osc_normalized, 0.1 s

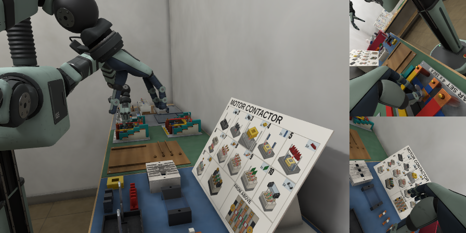R 369 -293 304, -1 0 -100, 95 30 -1, 81, tips 13 -10 103, 18 89 104, 3 90 105, -11 90 102. L 297 485 66, 0 -1 -100, -4 100 -1, 6, tips 18 -27 104, 13 -53 106, 5 -38 53, -9 -36 47. Base. Camera 367 -780 394, 16 96 -23, 98 -17 -4

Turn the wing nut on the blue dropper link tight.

[0.000, 0.000, 0.000, 0.000, 0.000, 0.000, -1.00, 0.000, 0.000, 0.000, 0.000, 0.000, 0.000, 0.000, 0.000, 0.000, 0.000, 0.000, 0.000, 0.011, -0.009, 0.051, 0.002, 0.001, 0.213, 0.77, -0.006, 0.004, 0.000, 0.000, 0.000, 0.000, 0.000, -0.003, 0.006, 0.000, 0.000, 0.010, 0.000, 0.000, 0.000]
